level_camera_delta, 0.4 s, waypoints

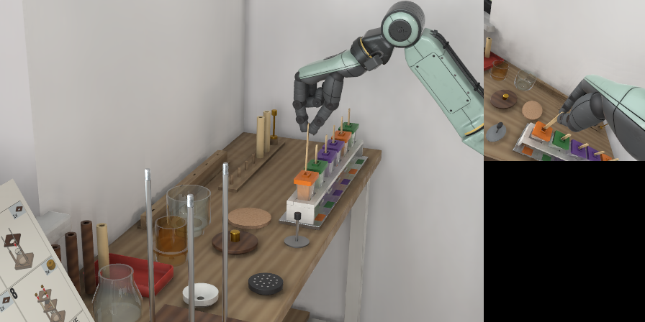R 137 482 1477, -16 99 5, -88 -16 44, 0, tips 19 49 148, 22 64 150, 8 54 76, -14 52 67. Base. Camera 681, 0 35 94, 100 -1 0

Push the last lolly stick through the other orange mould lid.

R500510500500500500500t502513495i502487495m500500500r500500500 B500500500
